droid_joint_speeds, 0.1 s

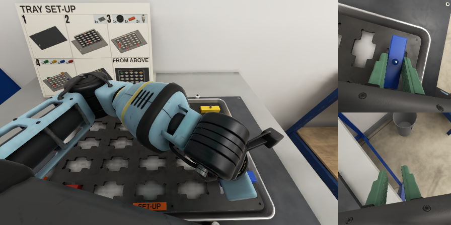R joints 25 73 25 125 -112 96 37, 436 -489 140, 48 -12 -87, -22 -98 1, 24. L joints 110 7 -83 123 -113 76 43, 323 -129 92, 14 -49 -86, -96 -28 0, 25. Torso joints 404. Base. Camera 192 17 433, 66 15 -73, 22 -98 0

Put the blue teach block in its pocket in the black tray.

[0.01, 0.01, -0.01, 0.01, 0.00, 0.00, 0.01, 0.78, -0.13, -0.08, -0.16, -0.09, -0.18, -0.08, -0.02, 0.84, 0.000, 0.000, 0.000, 0.00]
